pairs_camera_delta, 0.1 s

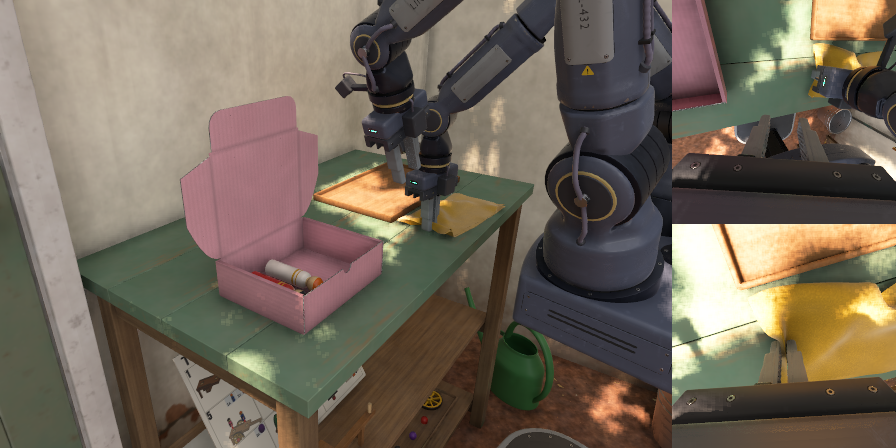R 193 -1 1008, 3 90 44, 74 -32 60, 7. L 118 -93 818, 25 75 62, 65 -60 47, 33. Base. Camera 427, 0 -91 -41

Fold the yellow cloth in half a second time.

R: position x=+3 y=+2 z=+3 rotation rx=+0.0 ry=+0.2 rz=+0.0 grip=+1 | L: position x=-2 y=+0 z=-3 rotation rx=+0.5 ry=+0.0 rz=+0.0 | base forward=+0 left=+0 turn_left=+0.0
